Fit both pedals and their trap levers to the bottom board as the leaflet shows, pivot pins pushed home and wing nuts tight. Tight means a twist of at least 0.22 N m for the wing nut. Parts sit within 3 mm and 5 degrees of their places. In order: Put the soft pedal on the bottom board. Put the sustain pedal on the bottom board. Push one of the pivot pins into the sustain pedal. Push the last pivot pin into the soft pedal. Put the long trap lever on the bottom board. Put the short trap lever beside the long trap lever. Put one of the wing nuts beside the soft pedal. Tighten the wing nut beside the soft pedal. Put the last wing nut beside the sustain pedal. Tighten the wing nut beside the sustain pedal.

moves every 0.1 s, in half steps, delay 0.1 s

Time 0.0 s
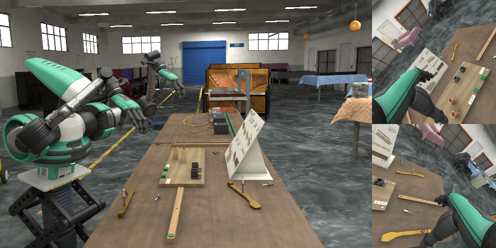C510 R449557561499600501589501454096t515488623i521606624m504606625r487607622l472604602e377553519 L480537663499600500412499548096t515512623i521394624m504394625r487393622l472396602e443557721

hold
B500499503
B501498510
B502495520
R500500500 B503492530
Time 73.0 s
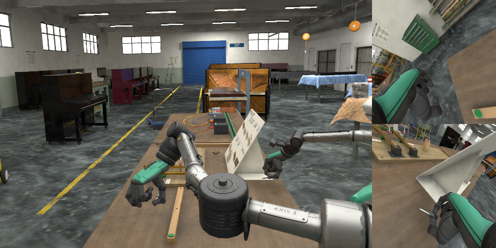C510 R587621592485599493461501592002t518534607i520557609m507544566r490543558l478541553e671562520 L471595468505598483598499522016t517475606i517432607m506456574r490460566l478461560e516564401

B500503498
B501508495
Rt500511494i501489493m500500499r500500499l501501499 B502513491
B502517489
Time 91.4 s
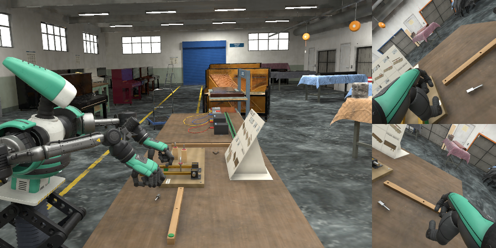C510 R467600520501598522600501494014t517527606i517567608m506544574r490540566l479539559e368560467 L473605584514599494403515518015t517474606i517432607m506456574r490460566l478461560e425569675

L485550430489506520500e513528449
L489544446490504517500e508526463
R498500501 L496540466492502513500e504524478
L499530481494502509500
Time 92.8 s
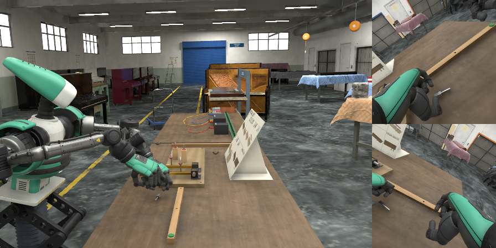C510 R467600520501598522600501494014t517527606i517567608m506544574r490540566l479539559e368560467 L470622566495599484403499522015t517474606i517432607m506456574r490460566l478461560e428578663

L502526499
L502522499
L500516500
L500512500
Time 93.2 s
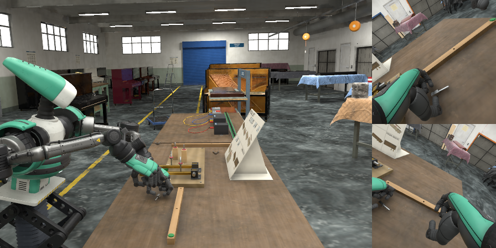C510 R467600520501598522600501494014t517527606i517567608m506544574r490540566l479539559e368560467 L471627566495599484403499523015t517474606i517432607m506456574r490460566l478461560e427580662

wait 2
L498500501
hold
Lt500498500i500503500
L498500501t500496500i500505500
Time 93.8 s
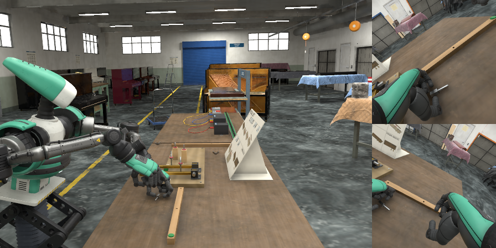C510 R467600520501598522600501494014t517527606i517567608m506544574r490540566l479539559e368560467 L471629566496599484403499522015t517474606i517432607m506456574r490460566l478461560e427581662

R500500503 L497500502t500496500
Lt500497500i500505500
R499500506499500498500 Lt500498500i500505500
R499500506 L500500500t500498500i500505500
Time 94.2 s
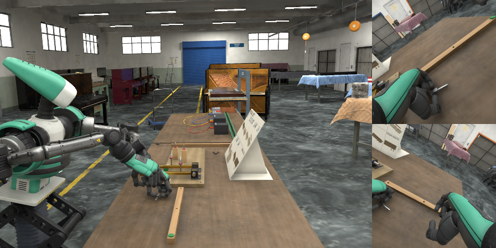C510 R467600521501598522600501494014t517527606i517567608m506544574r490540566l479539559e368560467 L470629566496599484403499522009t517470606i518436608m506456574r490460566l478461560e427581663

R499502506499500498500 Lt500498500i500505500
R500502507499500498500 Lt500497500i500505500
R501502509499500498500 Lt500497500i500501500
R501500509499500498500 Lt501498498i501503498m500500499
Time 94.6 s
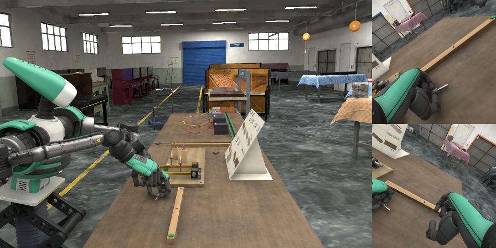C510 R467601522502598521600499494014t517527606i517567608m506544574r490540566l479539559e369560467 L470629566496599484403499522004t517468607i518442608m506456574r490460566l478461560e427582663

R501500509498500497500 Lt501494497i501506496m500500497r500500497l501499498
R501500509 L500492500t501492495i502510494
R501500512498500497500 L498482501t500496498i501505498m500500497r500500497l501500497
R502500513498500497500 L498470501t500494497i501507497m500500497r500500497l500500498
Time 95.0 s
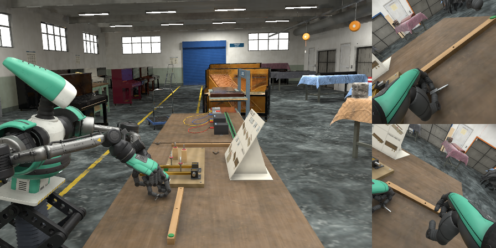C510 R468601524503598520600498494014t517527606i517567608m506544574r490540566l479539559e370560468 L470628566495599484403499522002t518466606i519443607m506456572r490459564l479461558e427581663

R502500513498500497500 L498462501t500493497m500500497l500500498e503478500
R502500513498500497500 L502452503t500492497i501509496m500500497r500500497l500500498e502472503
R503500515498500494500 L506446513i502510495m500500497r500500497l501499498e501472509
R503500518498500494500 L516446533500498500500t500491496i502511495m500500497l501499498
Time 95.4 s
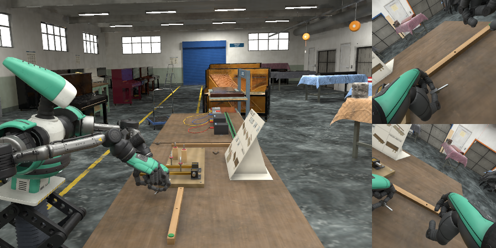C510 R468601526506598518600495494014t517527606i517567608m506544574r490540566l479539559e371559468 L470621567496599484403499522001t518466606i518443608m506456569r490460561l479461555e427577663

R503500518497500495500 L523450554500496500500t500490495i502511494m500500497r500499498l500499498
R504500519497500495500 L532450568500496500500
R504502519497500495500 L535450575500496500500t501490495m500499497r500499498l500499498
R504500519497500495500 L540448582500496500500
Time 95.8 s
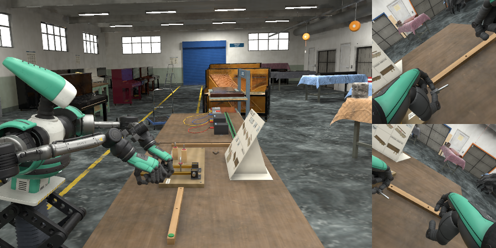C510 R469601530509598517599491494014t517527606i517567608m506544574r490540566l479539559e373559469 L475610576496599484402500520001t518466606i518443609m507456565r490459558l479459553e426573670

R504500519497500495500 L545444588500496500500e479474554
R503500522497500495500 L547440596501496502500r500499499l500499499e476472553
R503500522495500493500e515488507 L548438603501496502500e475476549
R504500524495502493500 L550444607500494500500e475482544
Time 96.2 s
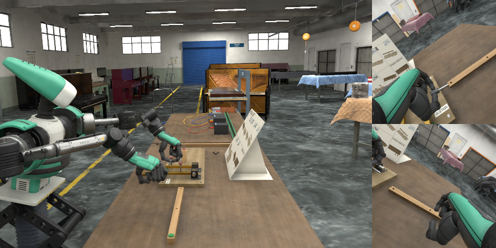C510 R470602534513598514599488495014t517527606i517567608m506544574r490540566l479539559e376558470 L484599595497599483402500518002t518466606i518443609m507455563r490458557l478458551e422568681

R506500525495502493500 L553450607500494500500e476484539
R504502527495500493500 L551458608500494500500
R506500525497500492500 L549468609
R506500525497500492500 L547486613500494500500
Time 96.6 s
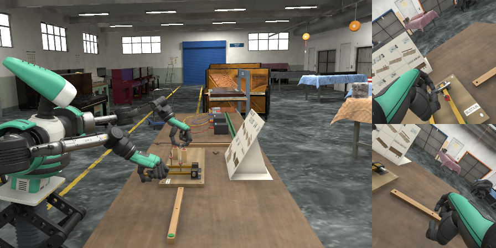C510 R471602539518598511598483495014t517527606i517567608m506544574r490540566l479539559e379556472 L494589617497599483401499514002t518466606i518443609m507455563r490458556l478458551e417565690

R506500525495500493500 L547510613500494500500
R505500528494500492500 L544544606500494500500
R506498530494500492500 L538574590e482522523
R506500530494500492500 L530594564502496499500e484524519
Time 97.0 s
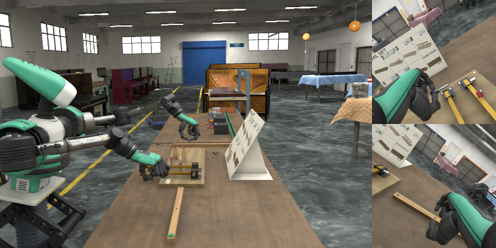C510 R473602544523597508597477495014t517527606i517567608m506544574r490540566l479539559e384555474 L504590640497598483401499510002t518466606i518443609m507455563r490458556l478458551e413567695

R506500530494500492500 L521596544
R506500530494500492500 L512590524
R507498531494502492500 L504574512499498498500
R507500534494502492500 L501556504
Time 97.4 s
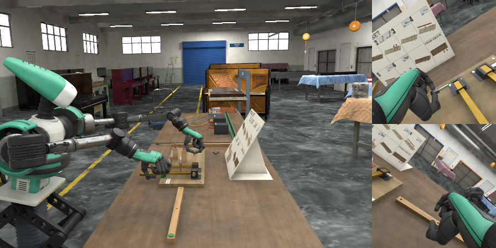C510 R475602550529596504596472496014t517527606i517567608m506544574r490540566l479539559e389555478 L509610651497599483400499508002t518466606i518443609m507455563r490458556l478458551e410573698

R507500534494500492500 L500542500
R507500534496500491500e529488528 L500522497
R508502536496500491500e529488528
R508500536493500490500e532492532
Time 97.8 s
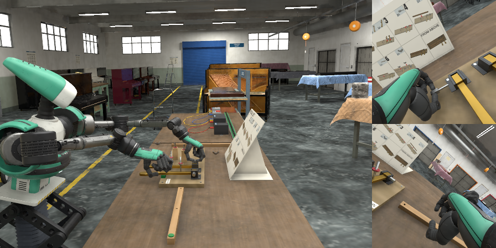C510 R476602558534594500594466497014t517527606i517567608m506544574r490540566l479539559e396553483 L509619651498598483400499508002t518466606i518443609m507455563r490458556l478458551e409577698

R508502536493500490500
R509500538493500490500
R510502539493500490500 Lt500490495i502511492r499499500
R510502542493502490500
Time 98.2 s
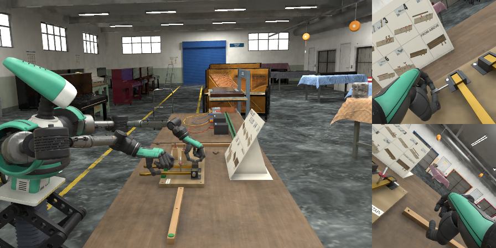C510 R478602564540592496592460498014t517527606i517567608m506544574r490540566l479539559e402552490 L509619651498599483400499508002t518466606i518443609m507455563r490458556l478458551e409577698

R511502544492502489500
R509502545492500489500
R508504543492500489500e528498544
R509506545494500487500e528496551
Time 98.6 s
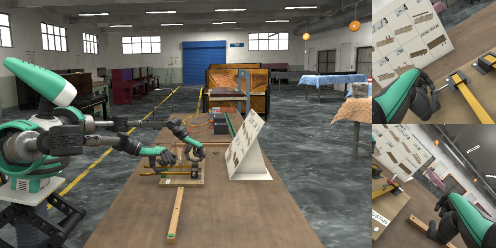C510 R481602574547587490588452500014t517527606i517567608m506544574r490540566l479539559e410553499 L510619651498599483400500508002t518466606i518443608m507455563r490457556l478458551e409577698

R509508545494500487500
R509512545492500489500
R509516545492500489500
R508520543491500487500
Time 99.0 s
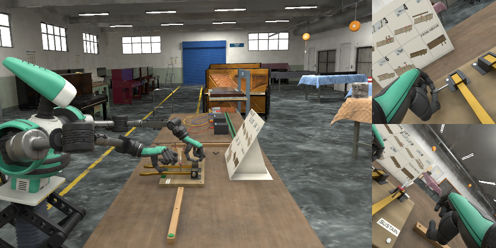C510 R483604582554583486584446502014t517527606i517567608m506544574r490540566l479539559e415553509 L509619651498599483400500508002t518466606i518443608m507455563r490457556l478458551e409577698

R506524540491500487500
R503526529492500489500
R503528518494502492500e511514534
R503518508498500494500e505506518
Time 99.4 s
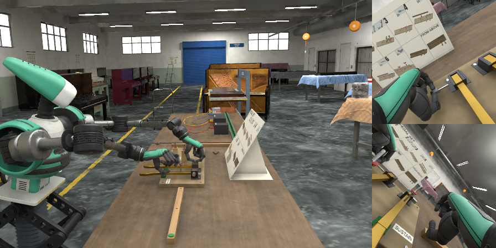C510 R485609591561577480579439506014t517527606i517567608m506544574r490540566l479539559e420558519 L510619651498599483400499508002t518466606i518443608m507455563r490457556l478458551e409577698

hold
hold
hold
hold
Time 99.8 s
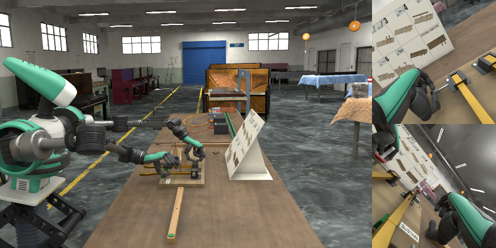C510 R486611592563575480577437507014t517527606i517567608m506544574r490540566l479539559e420558522 L510619651498599483400500508002t518466606i518443608m507455563r490457556l478458551e409577698

L499500496498502501500
L500500490496506501500
L501498487494506502500
L499500488
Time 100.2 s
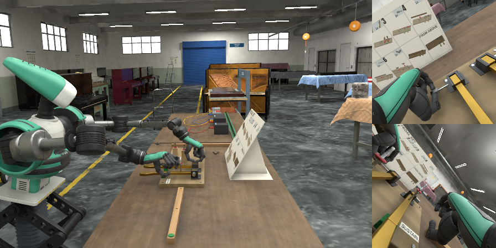C510 R486611592563575480577437507014t517527606i517567608m506544574r490540566l479539559e420558522 L510619650497598481401499510002t518466606i518443608m507455563r490457556l478458551e410577698

L496500488
L496500488
L499500488
L499500488
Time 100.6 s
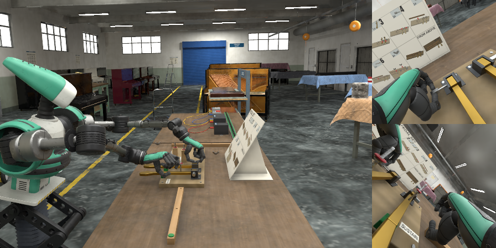C510 R486611592563575480577437507014t517527606i517567608m506544574r490540566l479539559e420558522 L509619647497598480401499511002t518466606i518443608m507455563r490457556l478458551e410577697

L498498487
L498498487
L497498482
L499498498
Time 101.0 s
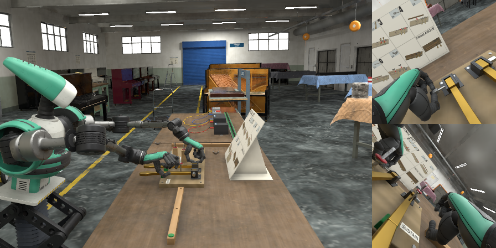C510 R486611592563575480577437507014t517527606i517567608m506544574r490540566l479539559e420558522 L509619646497598480401499510002t517466606i518443608m507455563r490457556l478458551e411577696

hold
hold
L500500503
hold
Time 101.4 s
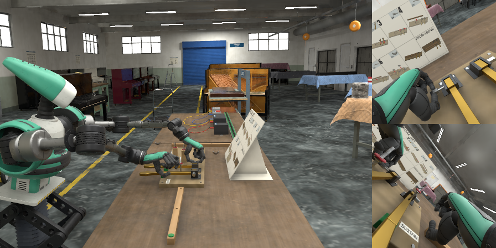C510 R486611592563575480577437507014t517527606i517567608m506544574r490540566l479539559e420558522 L509619645497598480401499511002t517466606i519443608m507455563r490457556l478458551e411577696

hold
L502500506
L502500513
L501498519
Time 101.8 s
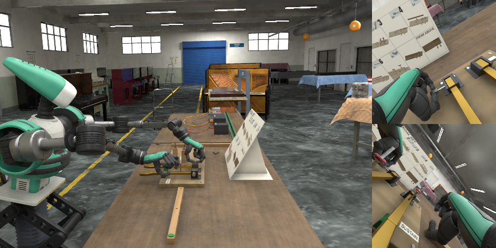C510 R486611592563575480577437507014t517527606i517567608m506544574r490540566l479539559e420558522 L510619646497598480401499511002t517466606i519443608m507455563r490457556l478458551e411577696

L501498519502502499500
L501498512503502498500
L500496503506502498500
hold
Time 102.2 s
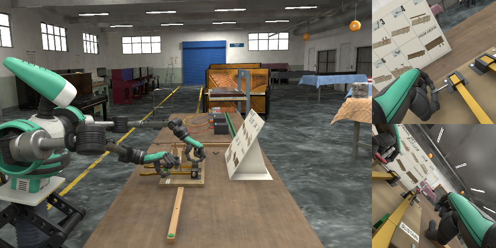C510 R486611592563575480577437507014t517527606i517567608m506544574r490540566l479539559e420558522 L510619650497598482401499512002t517466606i519443608m507455563r490457556l478458551e410577697

L499498498502502499500
hold
hold
L498498501498500501500
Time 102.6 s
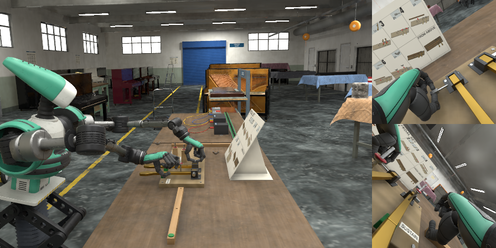C510 R486611592563575480577437507014t517527606i517567608m506544574r490540566l479539559e420558522 L510619649498599483401500513002t517466606i519443608m507455563r490457556l478458551e410577697

L500498500494500502500
L499498498490500502500
L498500494491500501500
L498500490t501491496i503512492
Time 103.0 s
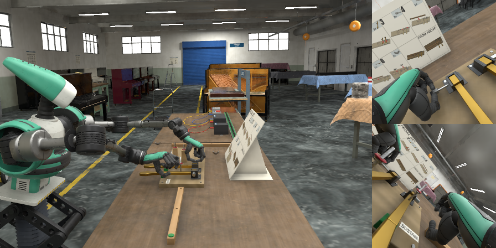C510 R486611592563575480577437507014t517527606i517567608m506544574r490540566l479539559e420558522 L510619649496598479401499513002t517466606i519443608m507455563r490457556l478458551e410578697

L498498487
L498498487
L498498487
L498498487
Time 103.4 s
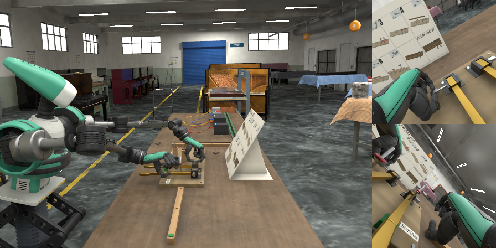C510 R486611592563575480577437507014t517527606i517567608m506544574r490540566l479539559e420558522 L509619647496597477401499513002t517466607i518444608m507455563r490457556l478458551e410578697

L498498487
L498498487
L498498487
L496498488
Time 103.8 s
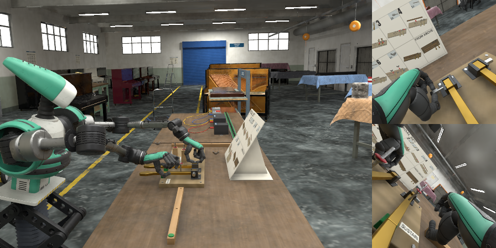C510 R486611592563575480577437507014t517527606i517567608m506544574r490540566l479539559e420558522 L509619644496597477401499513002t517466607i518444608m507455563r490457556l478458551e411578696

L496498488
L498498487
L497500485
L496500488
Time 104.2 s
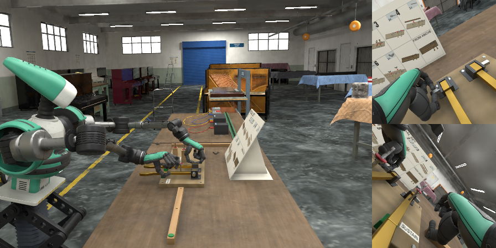C510 R486611592563575480577437507014t517527606i517567608m506544574r490540566l479539559e420558522 L509619642496597477401499513002t517466607i518444608m507455563r490457556l478458551e411578695

L498500490
hold
hold
hold
R500480500 L498500497t501493497i502509495
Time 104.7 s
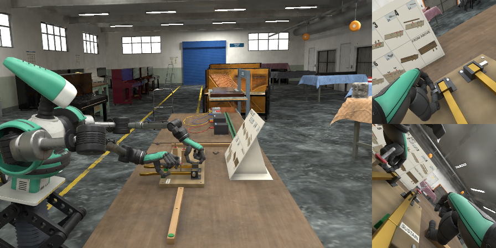C510 R486611592563575480577437507014t517527606i517567608m506544574r490540566l479539559e420558522 L509619641496597478401499513002t517466607i518443608m507455563r490457556l478458551e412578695

R500460500 L500500500500502500500t500498499i500503498
R499434498 Lt500501500i500499500
R498418497e488456486 L500498500t500502500
R499406498e485450486 L500492500t500502500i500498500
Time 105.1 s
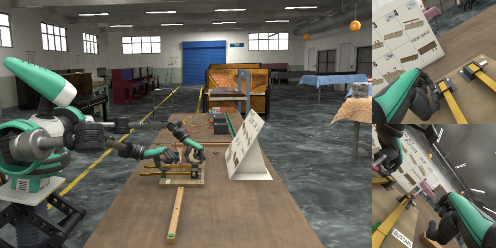C510 R486606592563575480577437507014t517527606i517567608m506544574r490540566l479539559e419555520 L509619641496597477401499513002t517466607i518443608m507455563r490457556l478458551e412579695

R500402500e485454489 L500482503t500503500i500497500
R499412498e486462490 L501472504t500506501i499493500m500501502r500501502l500501501
R499426498e489470491 L499464506t500506501i499492500m500501506r500503503l500502503
R498446501e491478497 L499466506t500503500r500502506l501502506
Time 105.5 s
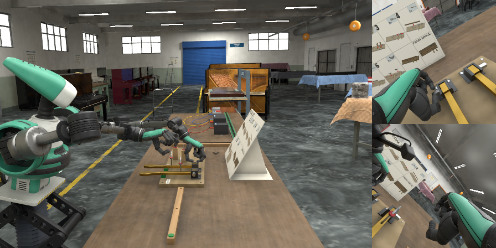C510 R486585591563575480577437507014t517527606i517567608m506544574r490540566l479539559e416546518 L509616641496597478401499513008t517470607i518439608m507455563r490457556l478458551e412578695

R501460502e493480500 L501470504t500500499m500500506r500501505l501501503
R501480502e496490498 L500486503m500500506
L501492502r500500502l500500502
Lr500500502l500500502
